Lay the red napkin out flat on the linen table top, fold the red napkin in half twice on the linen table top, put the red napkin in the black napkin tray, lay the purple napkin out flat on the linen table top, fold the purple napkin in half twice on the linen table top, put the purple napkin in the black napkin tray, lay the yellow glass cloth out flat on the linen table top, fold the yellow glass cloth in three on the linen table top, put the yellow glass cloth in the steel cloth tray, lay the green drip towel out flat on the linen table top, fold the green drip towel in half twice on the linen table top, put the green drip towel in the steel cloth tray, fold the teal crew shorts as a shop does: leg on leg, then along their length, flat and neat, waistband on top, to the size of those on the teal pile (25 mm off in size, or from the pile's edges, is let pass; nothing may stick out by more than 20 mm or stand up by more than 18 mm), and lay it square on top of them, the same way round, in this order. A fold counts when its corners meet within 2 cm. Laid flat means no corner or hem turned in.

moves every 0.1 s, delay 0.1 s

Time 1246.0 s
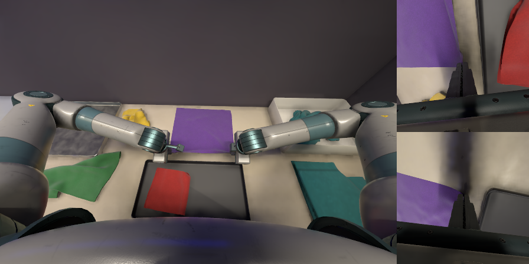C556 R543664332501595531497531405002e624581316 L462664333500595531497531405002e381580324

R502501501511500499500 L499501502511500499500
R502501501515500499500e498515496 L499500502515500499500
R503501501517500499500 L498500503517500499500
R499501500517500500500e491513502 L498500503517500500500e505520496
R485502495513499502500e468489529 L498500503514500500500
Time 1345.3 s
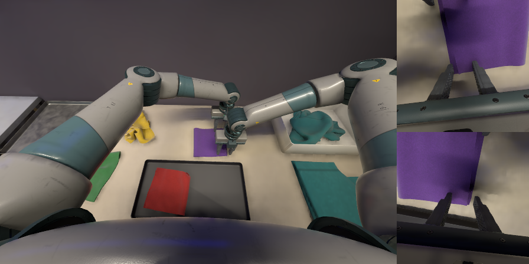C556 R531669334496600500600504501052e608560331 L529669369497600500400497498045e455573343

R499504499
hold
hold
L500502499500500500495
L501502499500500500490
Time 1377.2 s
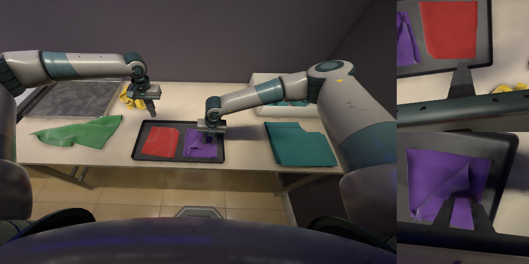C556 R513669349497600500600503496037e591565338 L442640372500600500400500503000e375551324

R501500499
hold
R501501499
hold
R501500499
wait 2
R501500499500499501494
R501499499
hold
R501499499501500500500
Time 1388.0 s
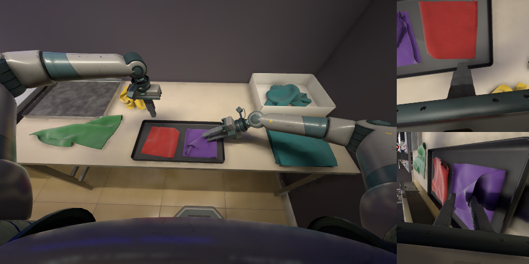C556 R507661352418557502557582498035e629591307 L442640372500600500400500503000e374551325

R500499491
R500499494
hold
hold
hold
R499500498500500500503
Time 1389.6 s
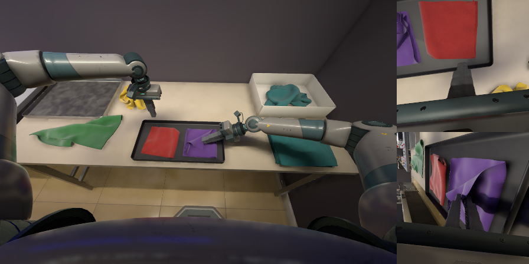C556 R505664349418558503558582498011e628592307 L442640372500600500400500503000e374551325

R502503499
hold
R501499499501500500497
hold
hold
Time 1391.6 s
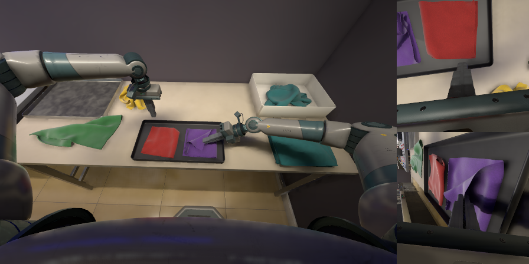C556 R506665349419558503558581498002e628592307 L442640372500600500400500503000e374551325

R499490501499506492500
R500488501499508490500
R499487501498509489500
R499487501497511488500
R499487502497513487500
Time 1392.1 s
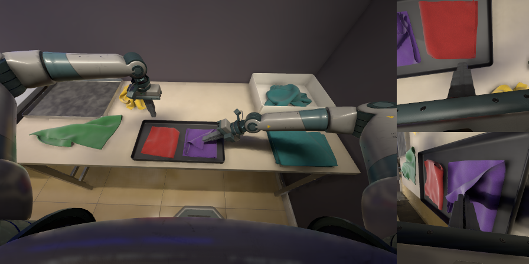C556 R506662350427567510567574491002e627580314 L442640372500600500400500503000e375551325

R499487504497514487500
R499488506497515487500
R499489507497515486500
R499490507496515486500
R499491507495514486500
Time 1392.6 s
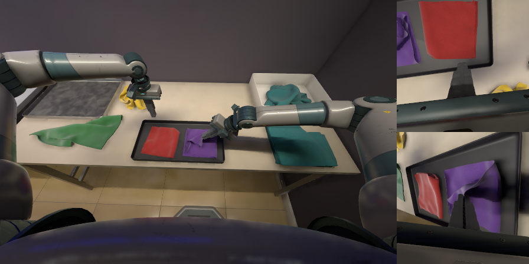C556 R505657352444581519576559473002e623578318 L442640372500600500400500503000e374551325

R499493505494514487500
R498494505493513487500
R497494505492513487500
R497494506491513487500e465483524
R497495506491513487500
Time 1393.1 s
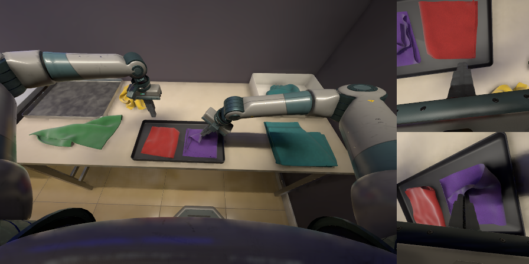C556 R504655355464591519578541453002e612575327 L442640372500600500400500503000e374551325

R497495507491513488500
R497495507491513488500
R497495507491513488500
R497496506491513487500
R497497506491513487500
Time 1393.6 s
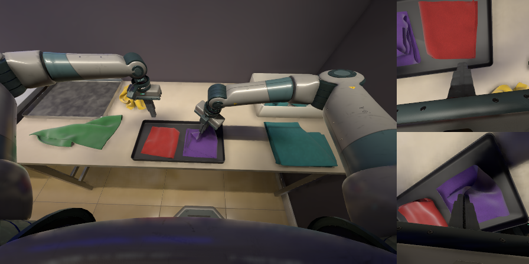C556 R503653358483598512573520435002e598569335 L442640372500600500400500503000e375551324

R496498506491513488500
R496499506490513490500
R496499505489513491500
R496500505488514492500
R495501505488514493500
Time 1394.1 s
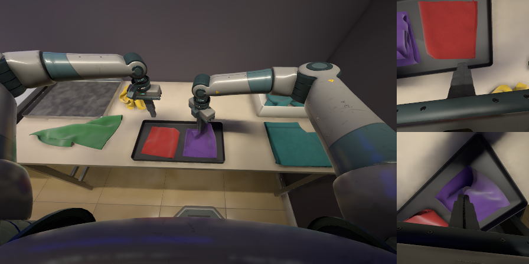C556 R501653361500600498561499421002e583567340 L442640372500600500400500503000e375551324

R494502505488514493500
R494503506488514493500
R494504506488513493500
R494505506488513493500
R494506506488513493500
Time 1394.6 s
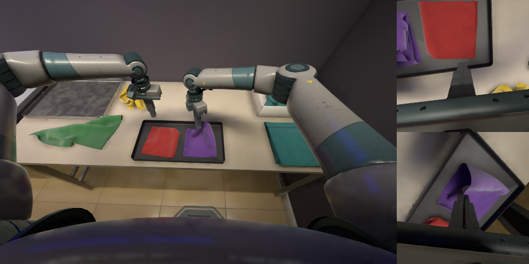C556 R499655364508597479543478412002e570569341 L442640372500600500400500503000e375551324

R494506506488513494500
R495505505490511495500
R497504503493508496500
R499502501
R500500500499502499500
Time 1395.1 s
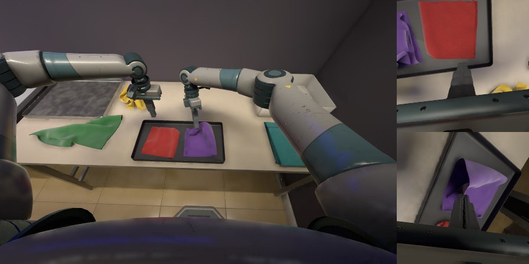C556 R496657366511592463527462412002e556573341 L442640372500600500400500503000e375551324

R501499499
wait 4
R502499499
hold
hold
hold
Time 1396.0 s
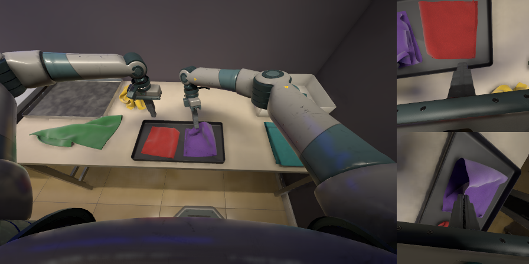C556 R496657366511592463526461411002e555574341 L442640372500600500400500503000e375551324

hold
R501499499498502501500 L503499495500496500514
R501500499497503503500 L507500491500492500509
R502500499495505505500 L512501484500486500500
R502501500494506507500 L517503480500481500503
R501501500493508508500 L520504477500478500500
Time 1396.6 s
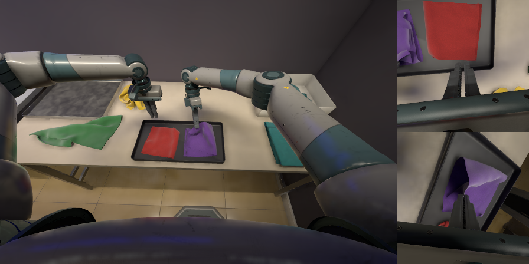C556 R497658366508591460524459412002e555575341 L443641370500600500400500495008e375551324

R501501501492508509500 L522505476500476500506
R500501500492508509500 L523506476500476500500
R499500500492508509500 L524507477500476500503
R499500499493508509500 L526508478500476500500
R499499500493508508500 L527508479500476500504e517508511
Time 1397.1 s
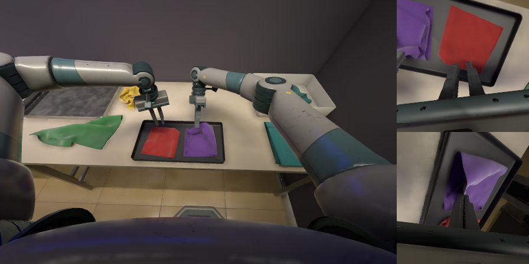C556 R496658367493586450520452415002e558579340 L452643361500600500407500463018e377553326

R499500500494507507500 L529509479500476500500
R499500499495506506500 L530510478500476500504
R499501499 L532511479500477500500
R499500500 L535511479500477500504
R499500500 L537512480500478500500
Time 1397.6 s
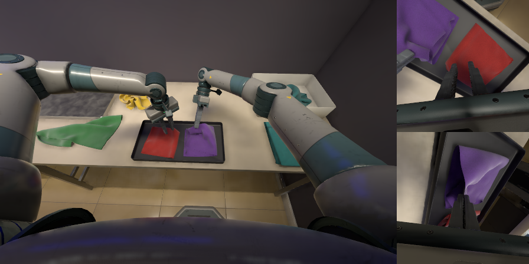C556 R495659367480580444517447417002e559583339 L463648353500600500425500434026e384557331

R499500500 L538513480500478500504e531515515
R499501499 L537515482501478499500
R499500499 L536516484501477499500
L531517488500479500500
R500499499 L525517493500483500500
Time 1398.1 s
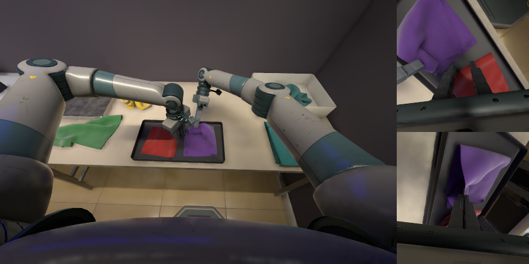C556 R495659368479580444517447417002e558583338 L478653345500600501450501413034e397563337

L518518496500489500500
R501499499499500500500 L514518499501495500505
R500499498 L509516500
R500499498 L506512500
L503507501500500499497
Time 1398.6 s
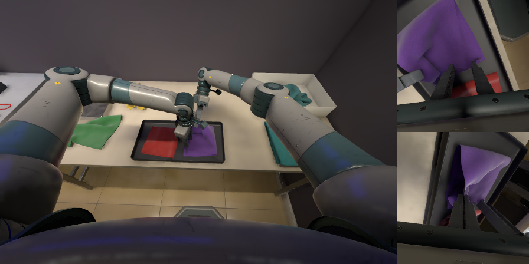C556 R494659368479580444517446417002e557583338 L486661344500600501464501407039e405570339

hold
hold
L500499499500500500500
hold
hold
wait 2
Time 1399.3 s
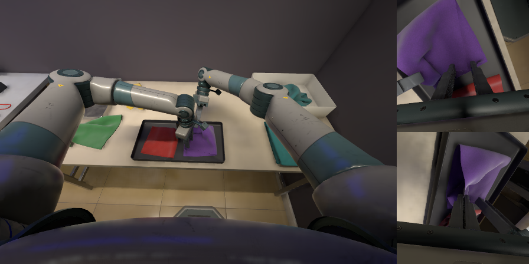C556 R494659368479580443517446418002e556583338 L487662344500600501464501407036e405572338

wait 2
L500500499
R500498497
hold
L500499499
hold
R501499499
hold
L500500499
L501502499
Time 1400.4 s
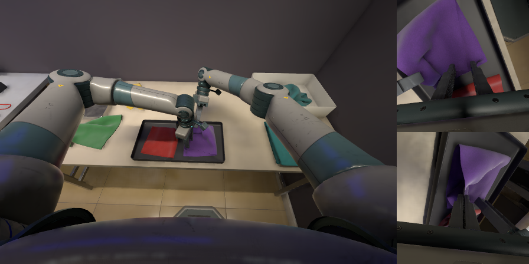C556 R494659368479580443517446418002e557583338 L486663344500600501464501407036e405572338

L501505499
L501508499
L501510500
L501510500
L501509500
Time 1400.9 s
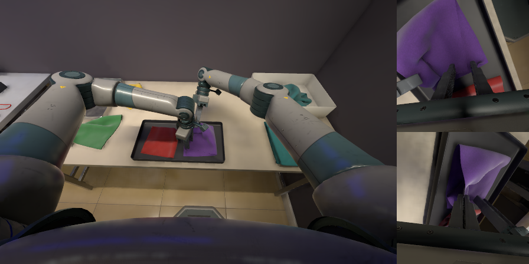C556 R494659368479580443517446418002e556583338 L487665344500600501464501407036e405573338

L500508499
L500507499
L500506499
L501505499500500500497
L501504499500500500496
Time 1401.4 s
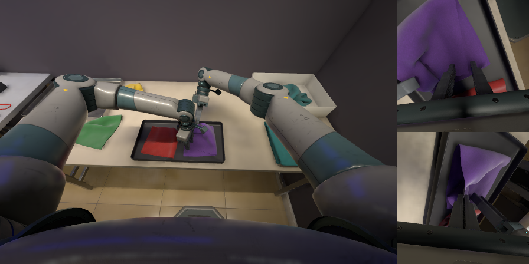C556 R494659368479580443517446418002e557583338 L487669345500600501464501407036e406576338

hold
L500501499500500500503
hold
hold
hold
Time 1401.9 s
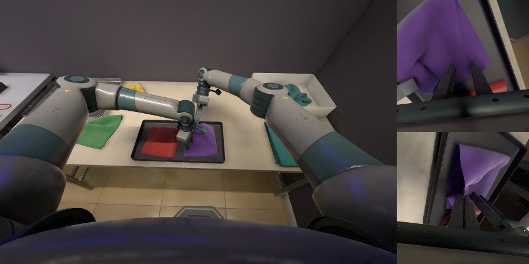C556 R494659368479580443517446418002e556583339 L487670345500600501464501407035e406576338

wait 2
L501500499500500500494
L501500500500500500490
L501500500
L501501501500500500495
L502500502
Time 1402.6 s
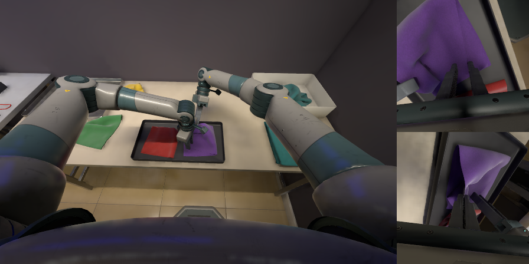C556 R494659368479580443517446418002e556583339 L487670345500600501464501407022e406576338

L502500503500500500494
L502500503
L501501503500500500495e504498502
L501500502
L502500502500500500495
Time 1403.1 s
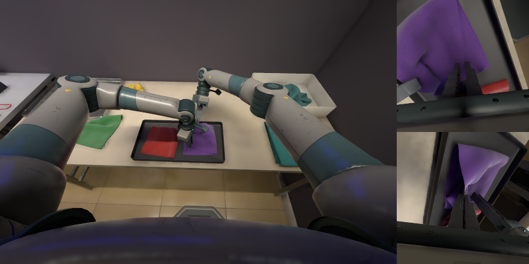C556 R494659368479580443517446418002e556583339 L487670346500600501464501407013e407576338

L502500502
L501501502
L501501503
L502501503
L502501503
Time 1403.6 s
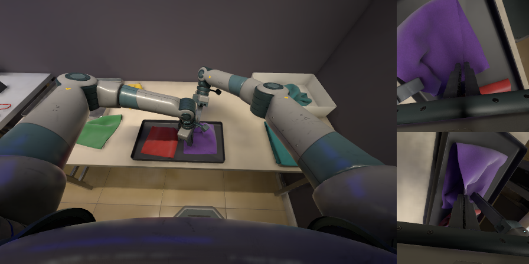C556 R494658368479580443517446418002e557583339 L488669347501600501464501407009e407575339

hold
hold
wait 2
L500499499
L500498499
L500495499
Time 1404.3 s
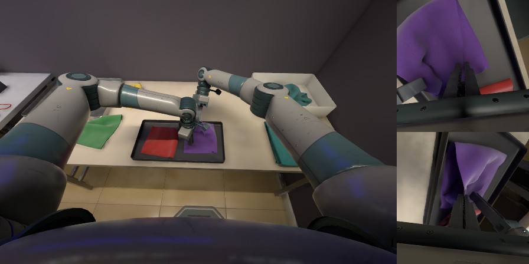C556 R494658368479580443517446418002e557583339 L488669348501600501464501407009e408575339

L500493499
L500491498502499500495
L500491497503498500500
L499492494505497500500
L498494492505497500500
